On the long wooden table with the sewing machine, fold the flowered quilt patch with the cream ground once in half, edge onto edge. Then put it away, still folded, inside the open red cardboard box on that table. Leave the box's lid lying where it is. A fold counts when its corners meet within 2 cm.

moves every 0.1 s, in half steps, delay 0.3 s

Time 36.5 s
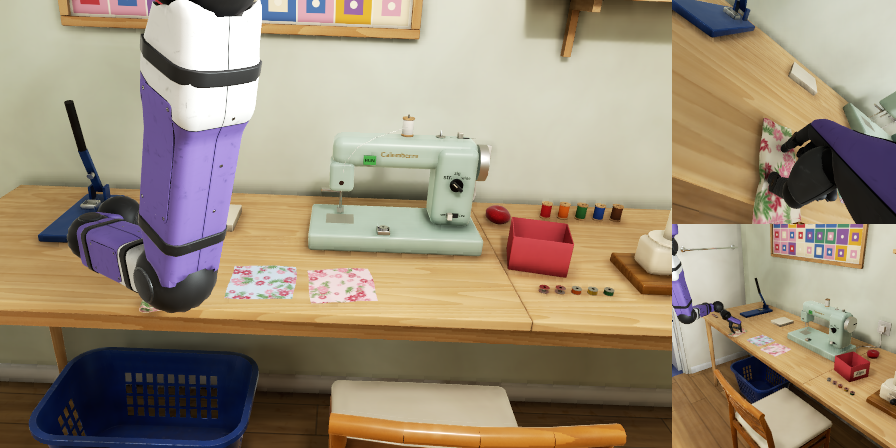C524 R415647494499600497522503597007t520537621i521588623m505529574r492526568l482529565e453585404

R506472485517490499500
R510490474532482498500
R513502466539476497500
R511502466540476498500
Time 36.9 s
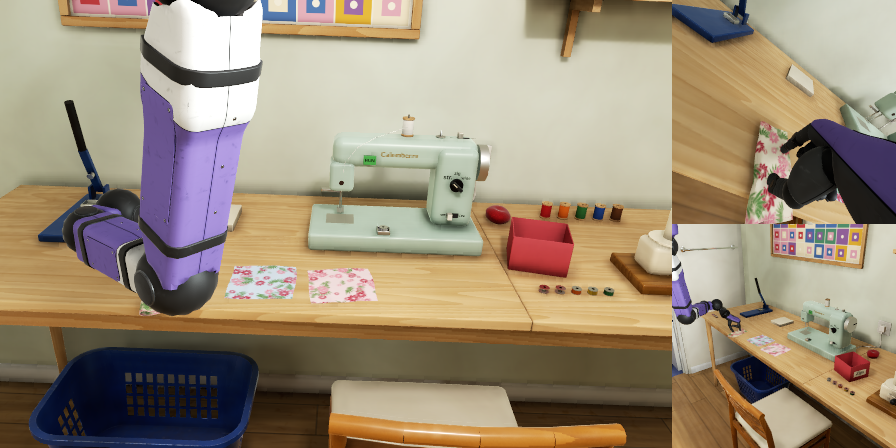C524 R416643492499600499521502598008t520535622i521587623m505529574r492526568l482529565e454586403

R511502466540476498500
R511502466541476500500
R512506467541476500500
R512512470541476500500
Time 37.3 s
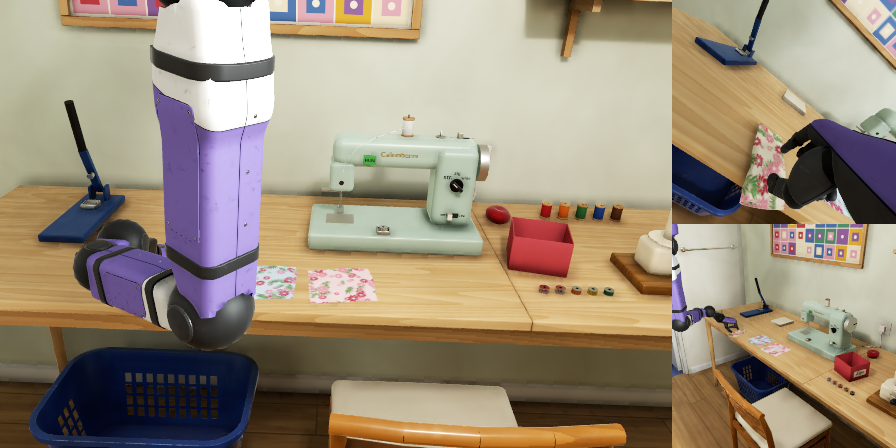C524 R418642487500598521508479598008t520535622i521587623m505529574r492526568l482529565e467589390

R508528472540476501500
R508546475539478504500
R506554482536482507500
R501548492531484506500
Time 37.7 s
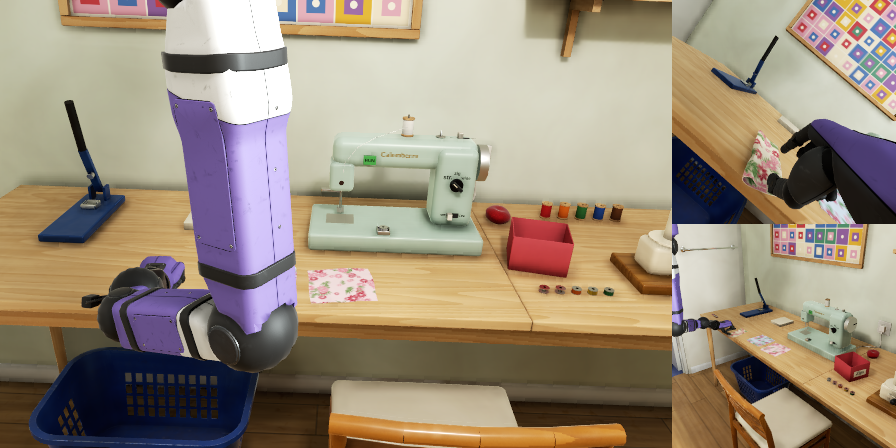C524 R420643482495588547492453588008t520535622i521587623m505529574r492526568l482529565e480588380

R495528509518490503500
R495510522507496502500
R493500529
R495500525
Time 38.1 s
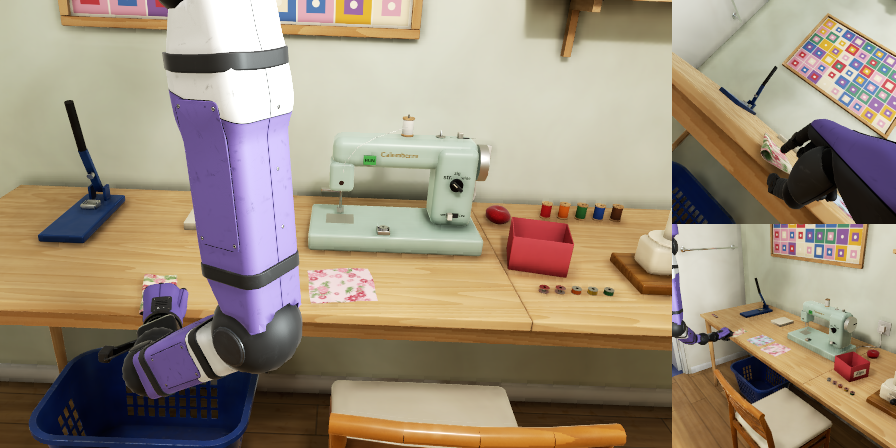C524 R421652479484573567482431571008t520535622i521587623m505529574r492526568l482529565e482588379

R495498517
hold
hold
R500492500
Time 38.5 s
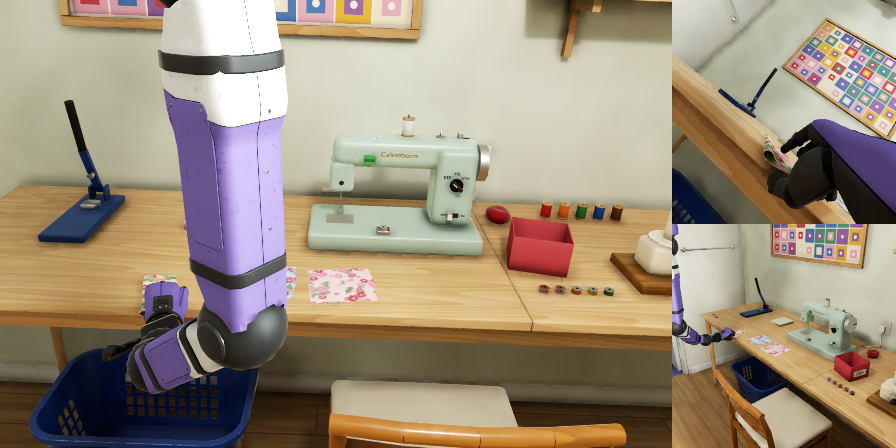C524 R419653484483572567482430570008t520535622i521587623m505529574r492526568l482529565e477588381

R500486500
R502482499
R500480500
R500482500
